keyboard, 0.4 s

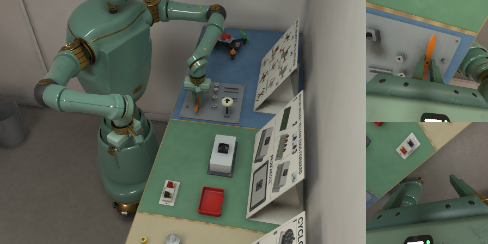R -224 939 856, 0 100 0, -60 0 -80, 110. L 18 1109 1320, 0 100 0, -98 0 22, 15. Base. Camera 2006, -3 68 73, 100 4 0

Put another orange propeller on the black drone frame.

L> d9 r54 w19 q5 x6
